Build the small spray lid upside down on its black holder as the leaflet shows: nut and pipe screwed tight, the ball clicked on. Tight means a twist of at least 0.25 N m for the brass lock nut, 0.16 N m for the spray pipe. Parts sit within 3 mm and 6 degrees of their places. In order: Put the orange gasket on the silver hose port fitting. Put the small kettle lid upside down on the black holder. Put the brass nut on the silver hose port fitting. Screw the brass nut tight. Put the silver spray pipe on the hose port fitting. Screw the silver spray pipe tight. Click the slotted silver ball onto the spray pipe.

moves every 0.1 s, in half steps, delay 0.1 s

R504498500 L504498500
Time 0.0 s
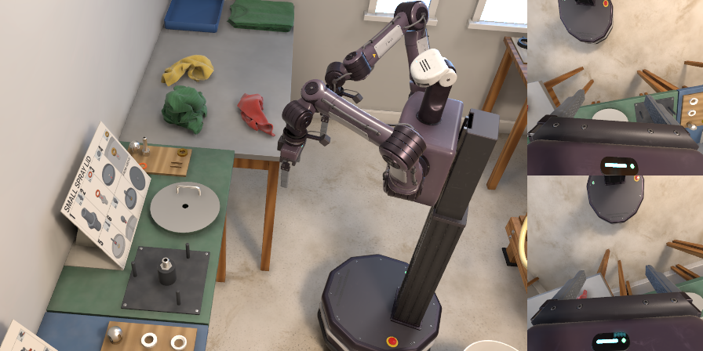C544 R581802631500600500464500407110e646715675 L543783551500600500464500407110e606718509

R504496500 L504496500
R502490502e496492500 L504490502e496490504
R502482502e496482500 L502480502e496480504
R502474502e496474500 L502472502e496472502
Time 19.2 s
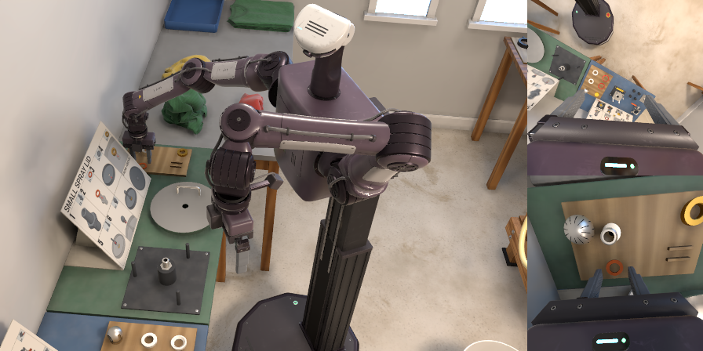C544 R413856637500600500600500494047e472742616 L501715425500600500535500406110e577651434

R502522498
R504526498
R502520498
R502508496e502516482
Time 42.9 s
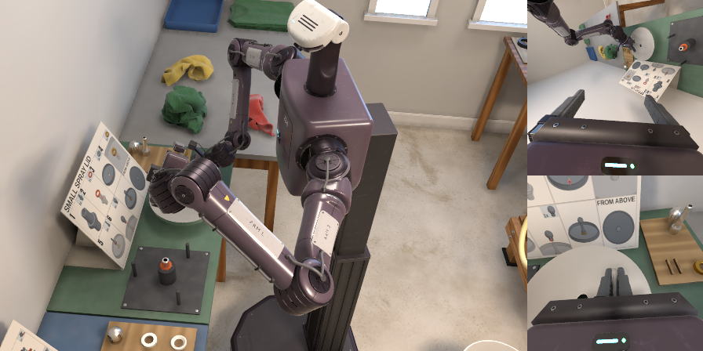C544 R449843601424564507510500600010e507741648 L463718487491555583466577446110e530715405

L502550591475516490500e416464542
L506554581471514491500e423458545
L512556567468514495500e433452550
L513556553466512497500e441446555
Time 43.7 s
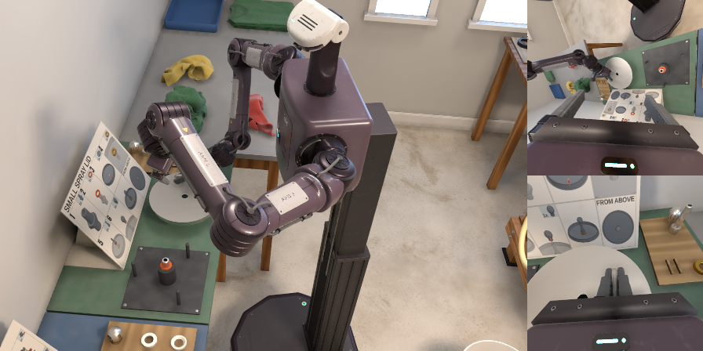C544 R449843601424564507510500600010e507741648 L464743515511587547460547421110e503693427

L499542492465500507500e481448550
L495536485469500507500e486456547
L494528479471500507500e490460545
L492522475473498508500e492464541
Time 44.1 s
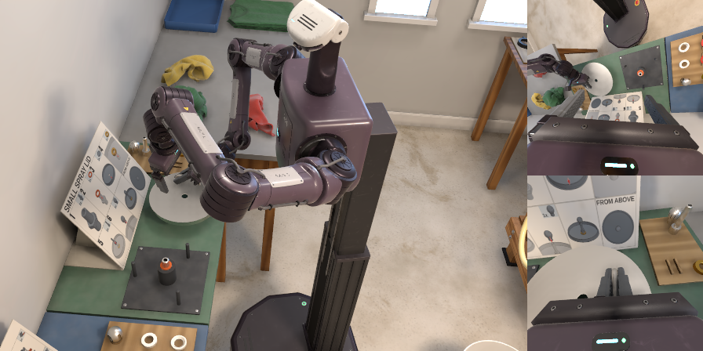C544 R449843601424564507510500600010e507741648 L462752514507597523458524412110e500682437

L492518477477498508500e494468538
L492512477479498506500e497472534
L494508479483498506500e497480528
L496506484487500505500e498484522
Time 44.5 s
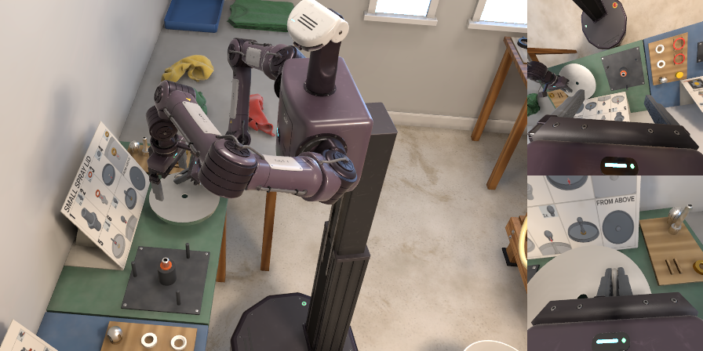C544 R449843601424564507510500600010e507741648 L459756509502600505459506409110e500676444

L499504486492500503500e498488516
hold
R504496496 L502498496498500502500
hold
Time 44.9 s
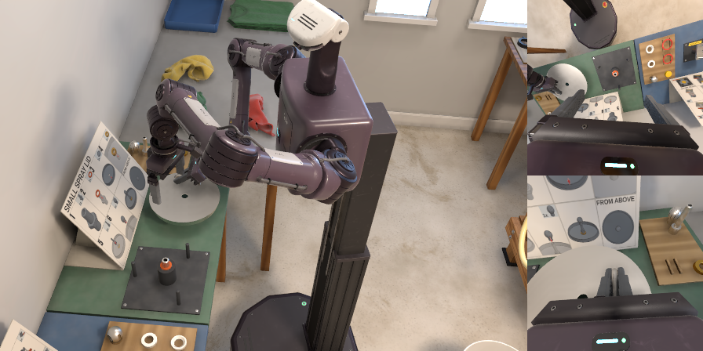C544 R449843601424564507510500600010e507741648 L459757507500600500459500409110e500674446

hold
L504500498
hold
hold
L506498497
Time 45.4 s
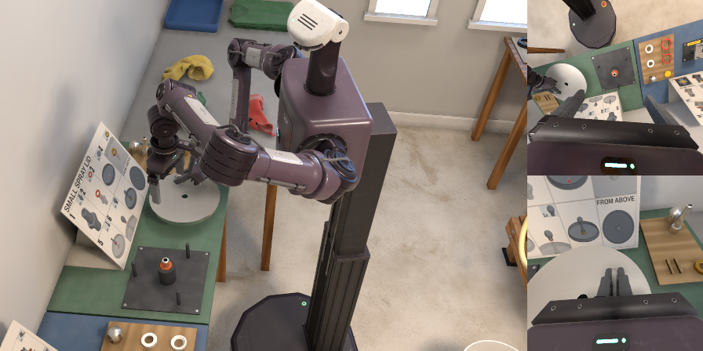C544 R449843601424564507510500600010e507741648 L458757507500600499459500409110e500674446

L509498495
hold
hold
hold
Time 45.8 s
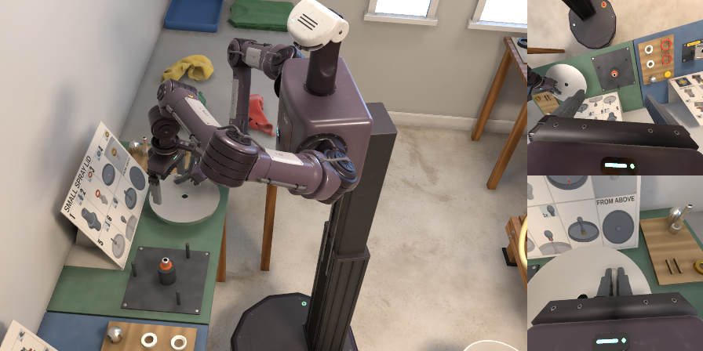C544 R449843601424564507510500600010e507741648 L459757506500600500459500409110e500674445

R507488495492502499500
R507478489486506501500
R510470481478508504500
R513466473471508505500
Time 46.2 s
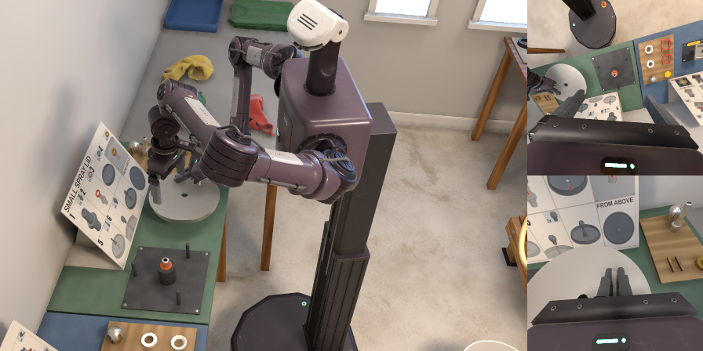C544 R449840599423564504514510599010e508739650 L459757507500600500459500409110e500674445

R511468469467508505500
R509470465465508505500
R509474465465508507500
R511476465465506507500
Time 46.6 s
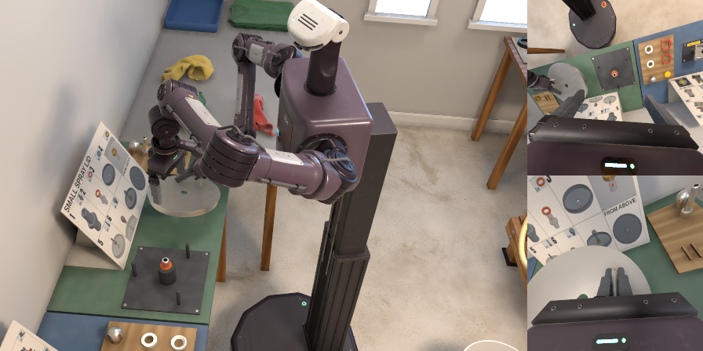C544 R451834592421560494519535592010e510738651 L459757506500600500459500409110e500674445

R512478463465506507500
R510480463465508509500
R508482459465506509500
R506482458467506509500e488524483
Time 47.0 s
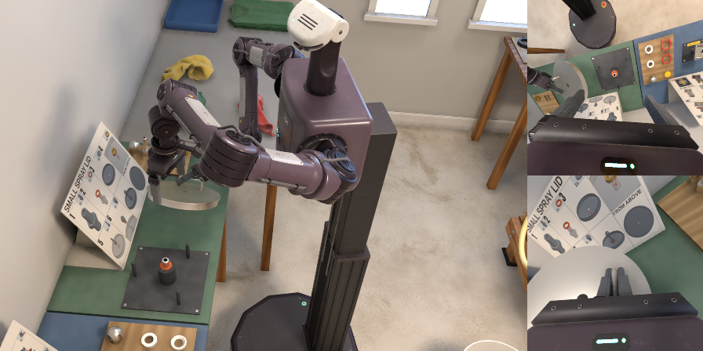C544 R453830584417552483520558579010e511742650 L459757506500600500459500409110e500674445

R506482456467506509500
R508482455465506511500
R508484455465506511500
R506484454467506511500 L504498500500500500460
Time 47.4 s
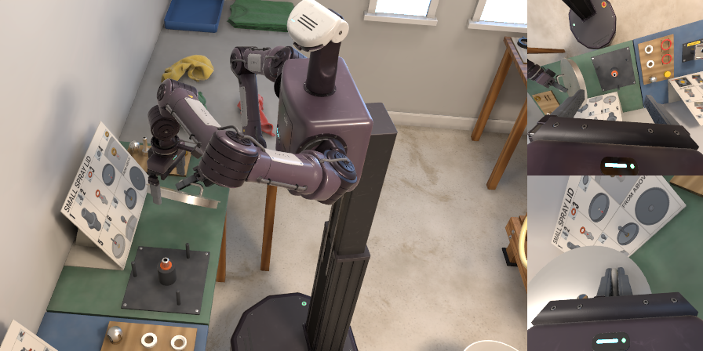C544 R454827574412540475519578560010e509749645 L459757506500600500459500409110e500675446

R506484454467506511500e508544477 L505504513500500500460e497492516
R508484455467506511500e518548476 L505510529502500500460e497484532
R506484454467506511500e519548472 L507514549e494480548
R503484452467506513500e519548468 L508516565500500500460e484488559
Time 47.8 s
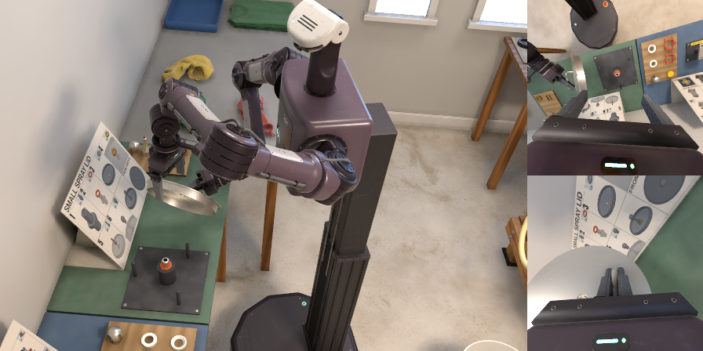C544 R454824564408526471514592538010e512759639 L459759513500600500459500409084e500671452

R503484452467504513500e523550464 L509522579500500500460e474504568
R503484452467504513500e526548462 L508526587e471516572
R501482452467506511500e526546458 L509522579e476518568
R500484456471506511500e526544458 L508516563e483516555
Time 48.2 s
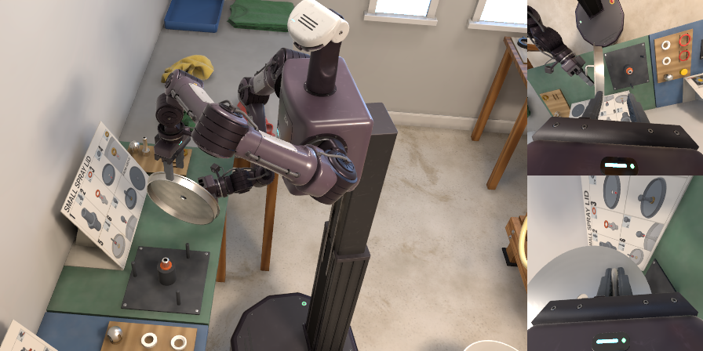C544 R454821554405509471506599513010e518770631 L460765532501600500459500409044e494673467

R501488464479504510500e521532468 L506512541e490512537
R504490476485502507500e514520479 L506506525
R503492486492500503500e511510491 L505502513
R503494492494500501500e511506495 L503502506
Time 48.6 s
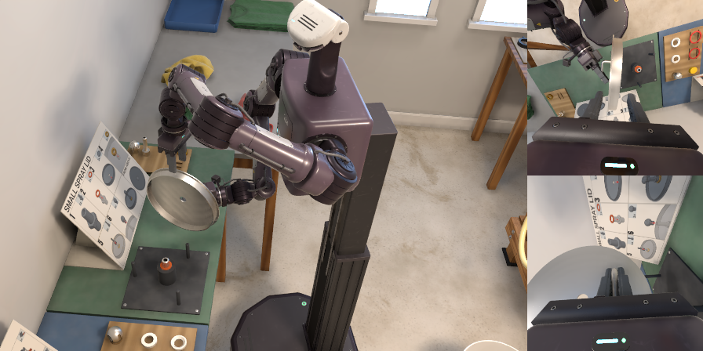C544 R454820549404501472500600501010e522776625 L461767539500600500459500409044e493675474

Re510502499 L504500504
R502496496
hold
hold
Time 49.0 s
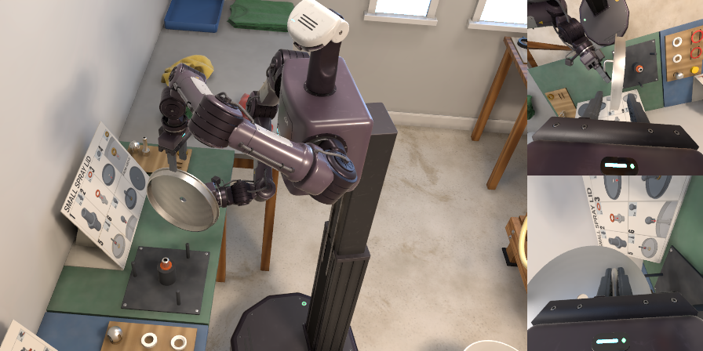C544 R454820548404500472500600500010e523776625 L461767540500600500459500409044e493675474

R502496498
hold
L504502498
L505514494
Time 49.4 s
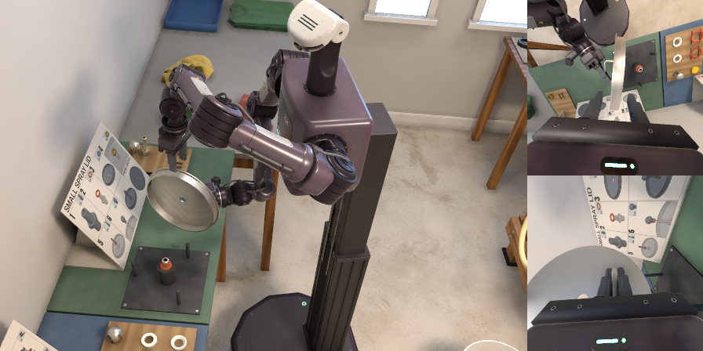C544 R454820548404500472500600500010e523776625 L461768539500600500459500409044e492675474

L505528490
L505544490
L507556491500500502500
L507558495
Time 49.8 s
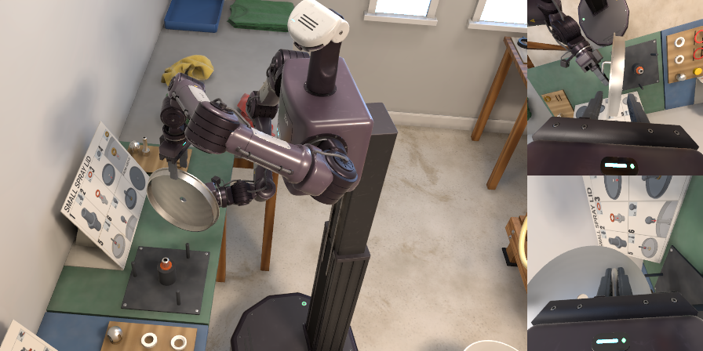C544 R454820548404500472500600500010e523776625 L461777538500600500459500409044e490680473

L504554498
L504544498e489524507
L504530498e493514505
L504516498e498506504
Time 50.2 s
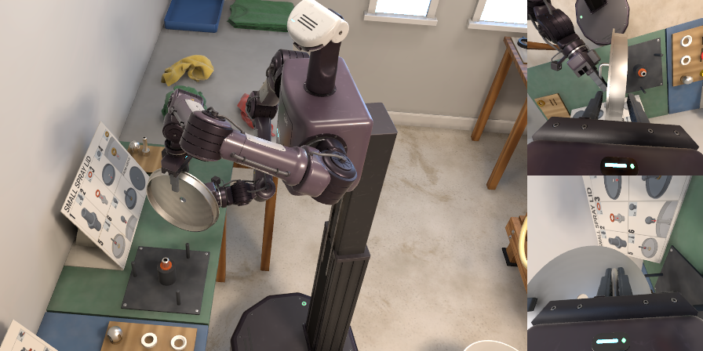C544 R454820548404500472500600500010e523776625 L461787538500600500459500409044e487685475

hold
hold
hold
L502498498500500500460
L502498498500500500460
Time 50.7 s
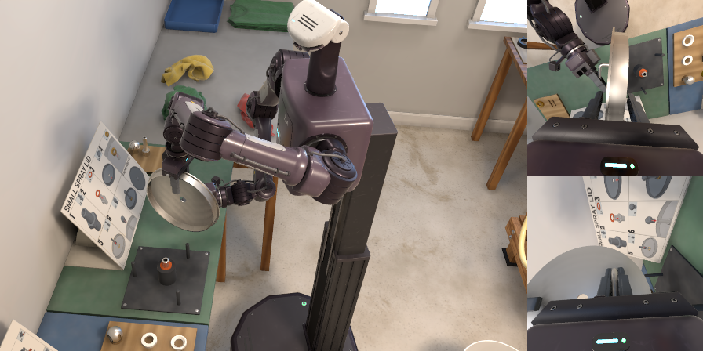C544 R454820548404500472500600500010e523776625 L462788538500600500459500409044e487685475

L502498498500500500460
hold
L504498498500500500463
hold
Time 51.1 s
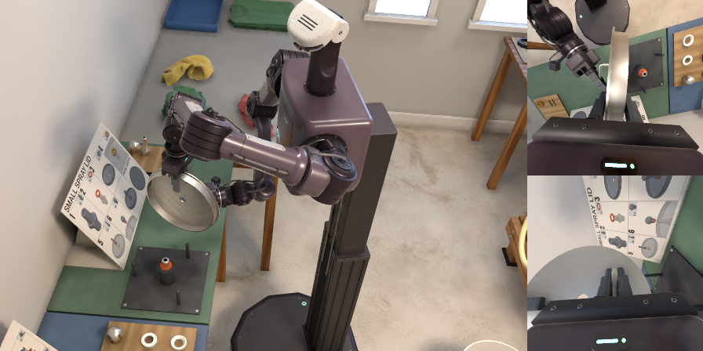C544 R454820548404500472500600500010e523776625 L461788538500600500459500409025e487685475

hold
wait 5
R502498498500500500526
hold
hold
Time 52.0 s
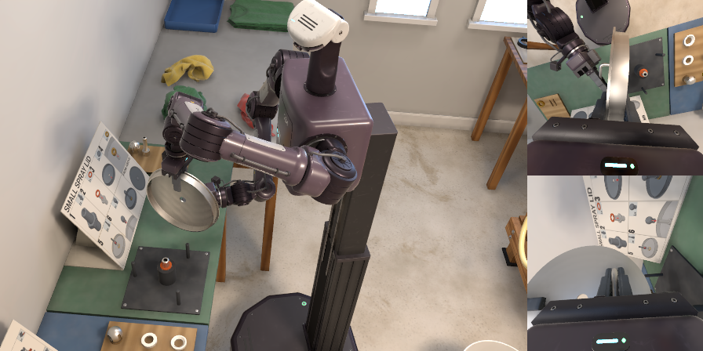C544 R454820548404500472500600500010e523776625 L461788538500600500459500409025e487686475

hold
hold
hold
hold
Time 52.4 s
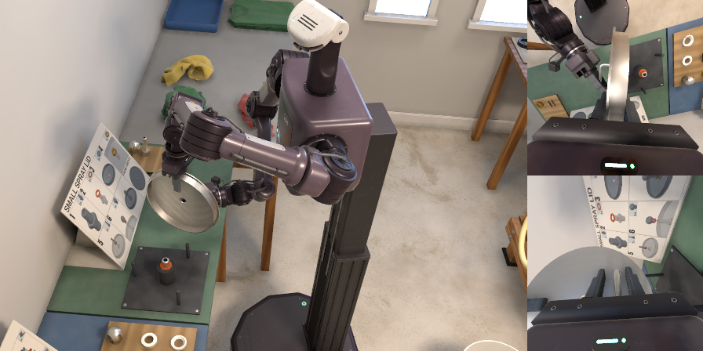C544 R454820548404500472500600500036e523776625 L462788538500600500459499409025e487686475

hold
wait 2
L502492498
hold
hold
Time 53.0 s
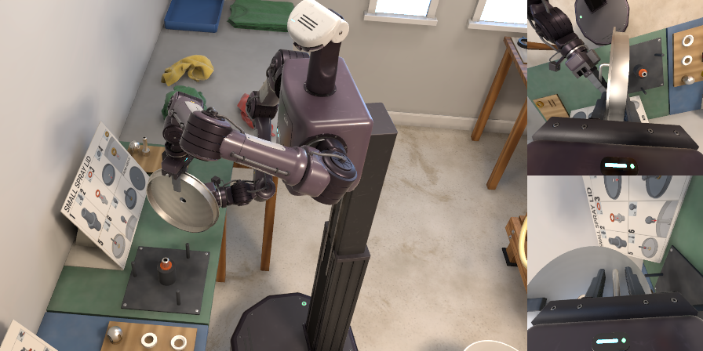C544 R454820548404500472500600500036e523776625 L461788538500600500459500409025e487685475

hold
R522498504e521500508
R543496512e543500514 L502494498502502500500
R567496518e560498520 L503494494502508500500
R580496522502500500500e572494523 L499494490500516502500
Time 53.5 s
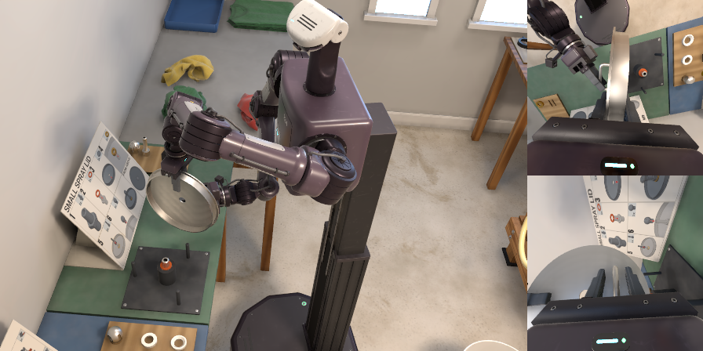C544 R460819550404500472500600500036e532776628 L461787538500600500458500409025e487685475

R576496525509496495500e567480536 L495494485498526502500
R561492530517492492500e549462551 L492494483498532502500
R540488528523488488500e523450556 L490496481498534502500
R518488524526486484500 L490496481498534502500
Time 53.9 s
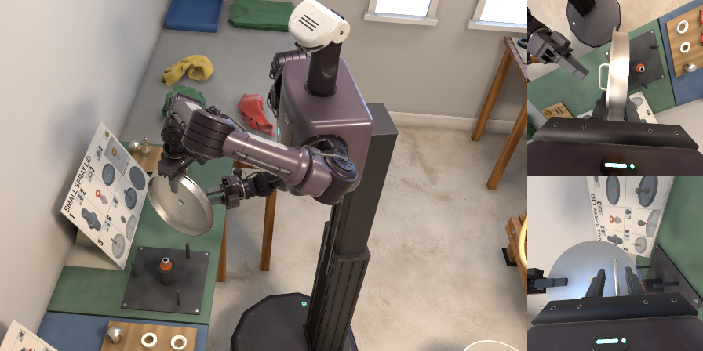C544 R475818557405508469505599509036e543768639 L459787535499600499440498420025e488683475

R506488521523486486500 L492494481498536504500
R502490518523486488500 L494494481497536506500
R500490516521486488500 L498494482495534506500
R500490516521486488500 L500492482495534506500
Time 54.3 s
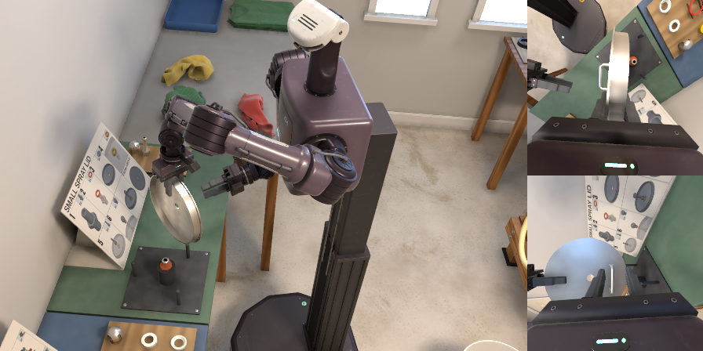C544 R475816562411525462514595529036e538756649 L457787531495600497420494440025e490680474

R500490518521486490500 L500494484495534508500
R498490518519486490500 L500494484495534510500e512478503
R498490518519484490500 L500494482495532512500
R498490518519484490500 L502490482497532512500
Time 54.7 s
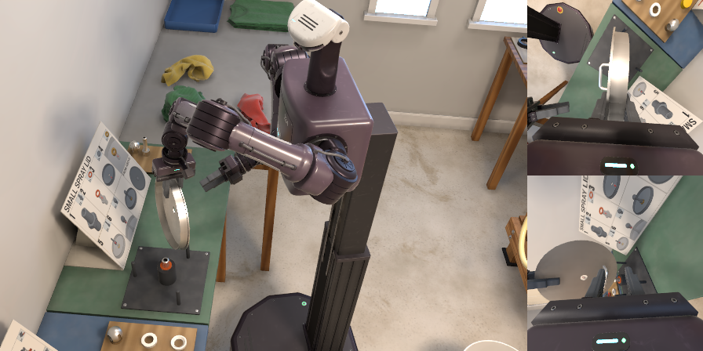C544 R475814566418538457518588545036e533742656 L456787528487599495408487464025e492675474

R498488516519484490500 L504490480497532514500
R501488514519482488500 L504494478497532516500
R501490510519482490500 L506498478497530516500
R499492508519484490500 L506498480498528518500e513484489
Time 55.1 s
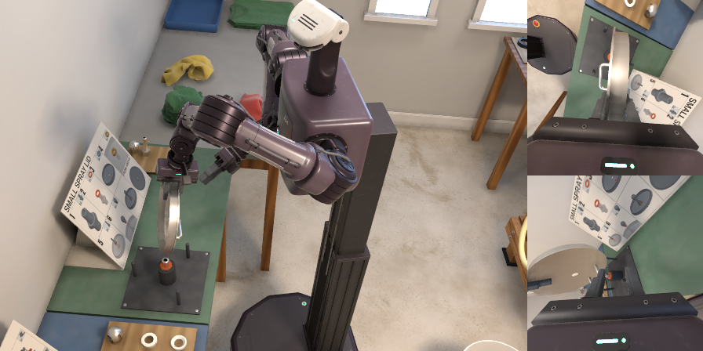C544 R474812570429553454517577561036e529728660 L456786523473596498404473491025e495672470

R499492506519484490500 L508500479498528520500e513484487
R500492504519482490500 L510498479500528520500e510488481
R500494500519482490500 L510502477502526522500e505500468
R500494496519482490500 L510506477504526524500e496518453
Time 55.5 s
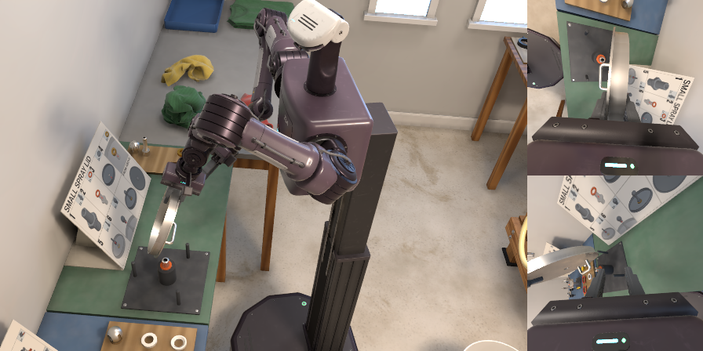C544 R473811571439564454515567573036e528717661 L457787520460592505409460510025e497669465

R501494492519482490500 L510510475504524524500e493530443
R499496490519482490500 L508512477506522525500e491546429
R497498488519482490500 L510518477508522527500e494562413
R497498486519482490500 L510520479511520527500e503574406
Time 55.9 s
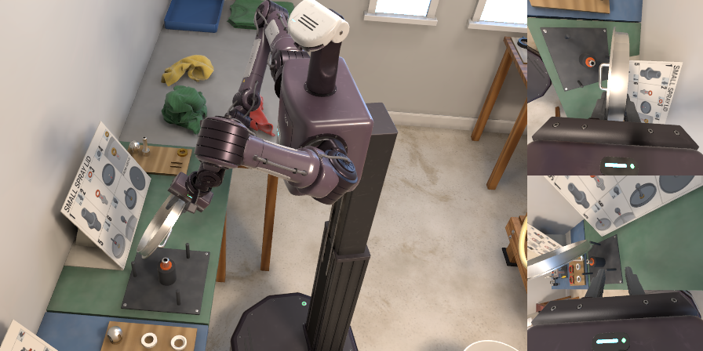C544 R472810570450575456509554583036e527715661 L459791515445582517422442524025e496679449

R500500484517484492500 L510522479510516525500e513574409
R500502482517486492500 L510522481510514525500e520574419
R500502482515486491500 L511522487510512523500e530590416
R498502484513488493500 L507520489510510521500e542608416
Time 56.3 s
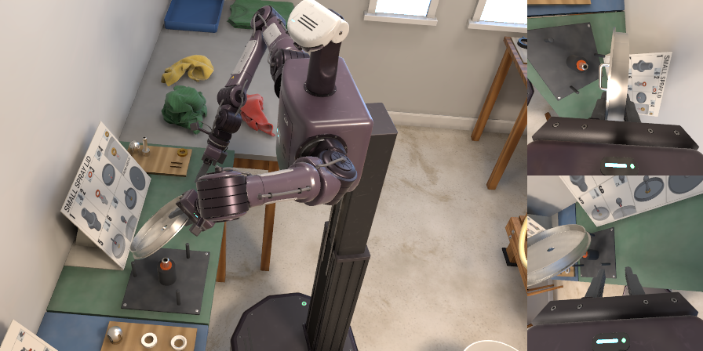C544 R471810566460583461501543590036e524724659 L460797511433568531438427528025e500697429

R500502484513490493500 L505522486510508519500e551614424
R498502482513490493500 L505524484510508519500e549606444
R496504474517488492500 L505532484514508525500e541604470
R495506465519486490500 L505540484517510532500e537608487
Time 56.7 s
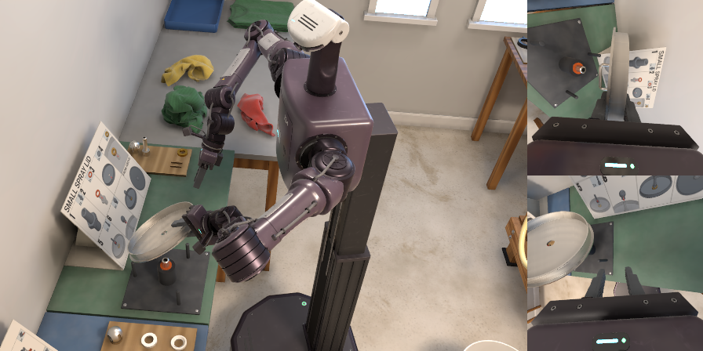C544 R470811562468589467496534594036e517737654 L461803508427555540451417526025e511721417

R494506459519484490500e418576430 L505546486519510532500e538604500
R494508455521482490500e409554421 L503544488521508532500e535598509
R494508453521482488500e406534415 L505548492521506532500e534600519
R494506455519484488500e406508415 L506550497521506532500e537602530
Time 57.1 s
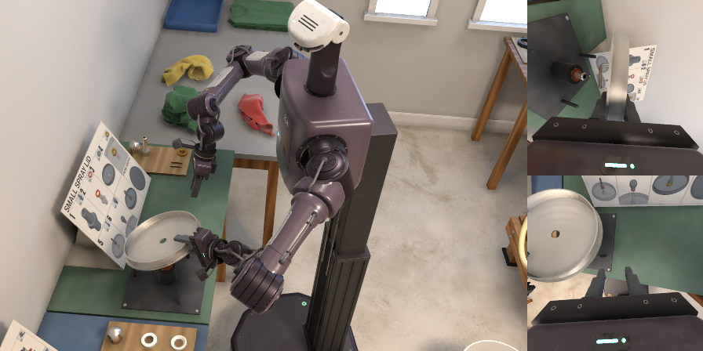C544 R468813552480596479484518597036e498749638 L462817504419528551477404515025e519743418

R496506457519484488500e403472421 L508552499519504532500e540602540
R496506459519482488500e405448421 L510548503517502528500e540594548
R494504461519482488500e417444418 L508532505514502519500e532568541
R496504461517484488500e434450415 L504516502511502513500e521544530
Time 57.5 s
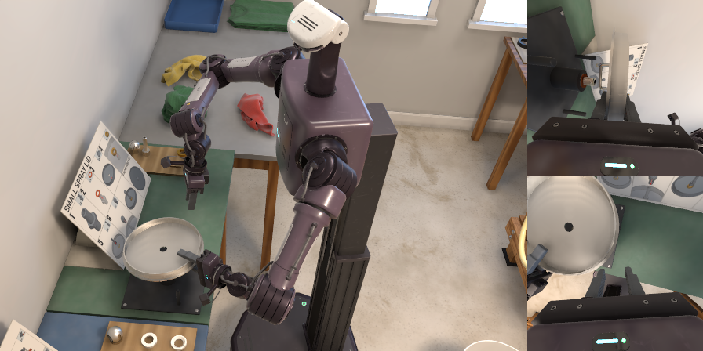C544 R466815543490599490474508596036e479740620 L463827503417507555494400504025e527762426

R497504466513486487500e453460425 L502508500507500509500e516528520
R496502474511490491500e467472441 L502504502503500506500e513520513
R499500486507494495500e481480464 L502498502e511514507
R502500496502496496500e490484483 L502494502504500504500e510510505
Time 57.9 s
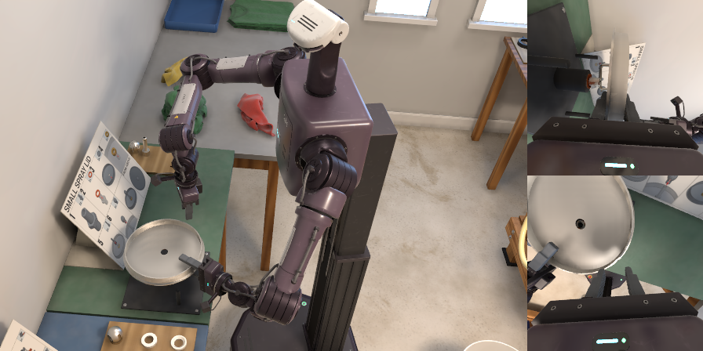C544 R465816536499600500465500594036e471733607 L463830503417502555498400501025e531766428

Re495486493 L504494502504500504500
L504494504503500506500
hold
R502498500
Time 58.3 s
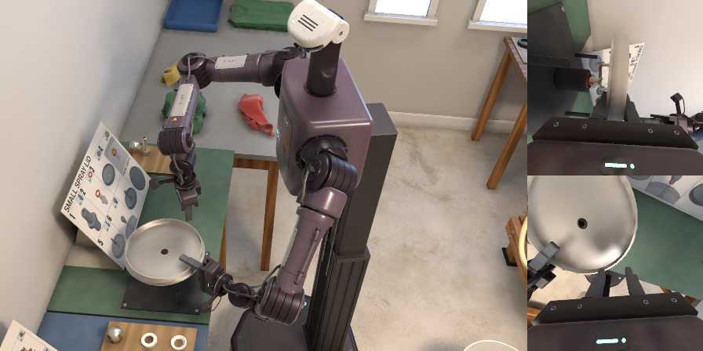C544 R465816536500600500464500593036e470732606 L463830503417500555500400500025e532767429

hold
L502496500
hold
L502494502
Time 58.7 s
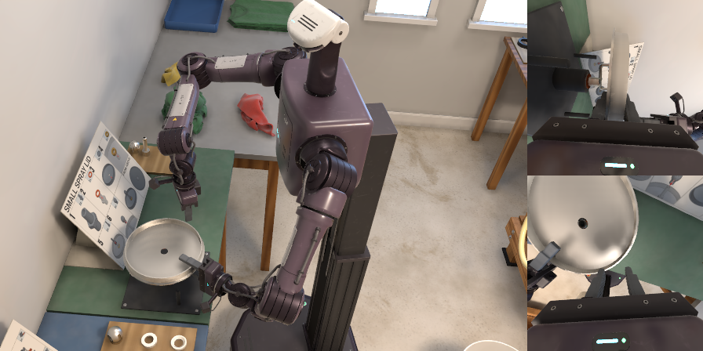C544 R465816536500600500464500593036e470732606 L463830503417500555500400500025e532767429

R504498504 L502496504
L501496506
L502496504
hold
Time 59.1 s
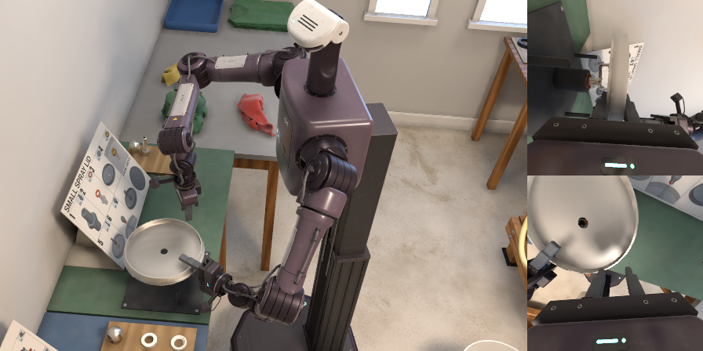C544 R465816536500600500464500593036e470732607 L463830504417500555500400500025e531767429

hold
hold
L505504494e512506501
L507514489e520512504
L507518487502500504500e517514508
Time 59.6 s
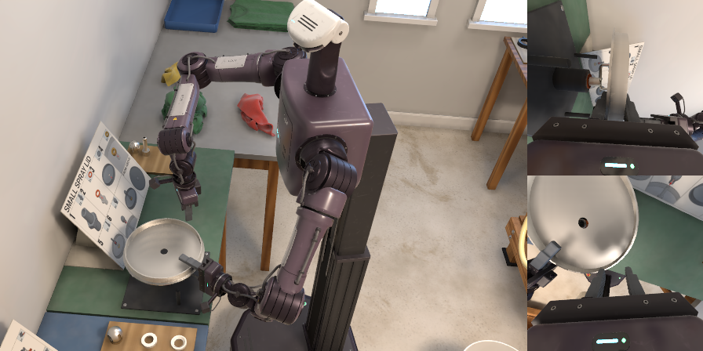C544 R465816536500600500464500593036e470732607 L463832502417500556500400500025e534768429

L505514492e509512513
L502512496
L500514500
L500516500
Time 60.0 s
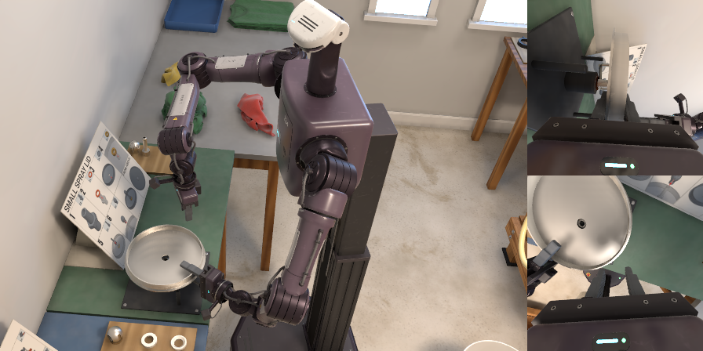C544 R465816536500600500464500593036e470732607 L464836500417500556500400500025e535771431

L500516502
L502518502
L502514502
L500506502
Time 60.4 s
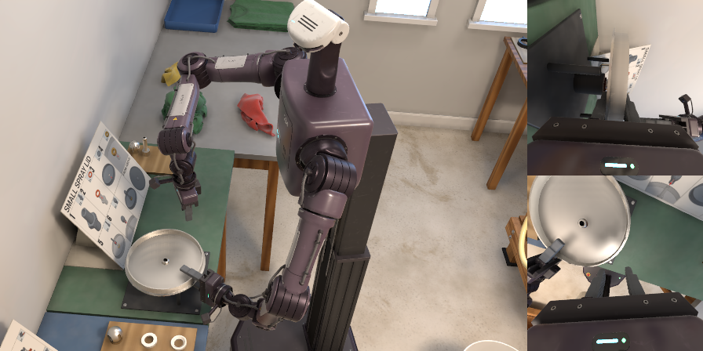C544 R465816536500600500464500593036e470732607 L463841500417500556500400500025e536774435

L500500502
hold
hold
hold
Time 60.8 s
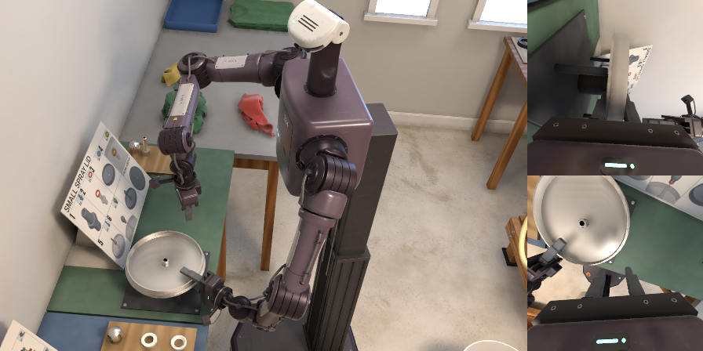C544 R465816536500600500464500593036e470732607 L463842500417500556500400500025e536775436

R498506522500496500516e500482516 L502496502500500500516
R496512546500490500500e505474535
R493514570500486500500e519490558
R494518586500484500500
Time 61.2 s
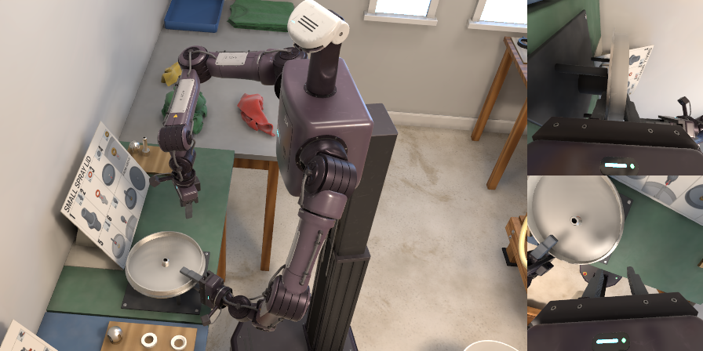C544 R464818545500600500458500591052e472729614 L463842500417501556499400501025e536774435

R491522596500482500500
R489526597500480500500
R489528597500480500500 L502500500
R491528598500480500500
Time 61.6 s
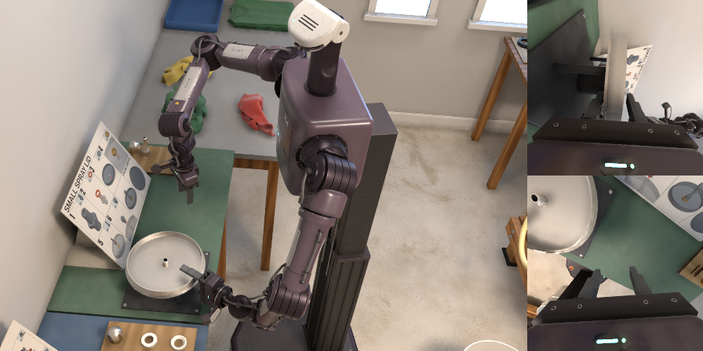C544 R461824566500600500445500583052e481728631 L463842501417500556500400500041e536774436

R491526598500480500500
R491522596500480502500 L504498498
R491520598500480502500 L515498491
R489522597500480500500 L528500483
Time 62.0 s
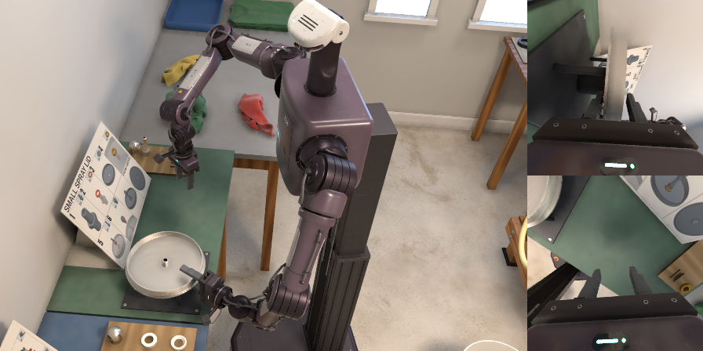C544 R458829588500600500433500574052e493726644 L464842500417500556500400500041e537774435

R489524597500480500500 L543502474e528498485
R491524596500480500500 L552502465e540498480
R491524596500480500500 L560498457e547494474
R489524597500480500500 L563492452e551486469
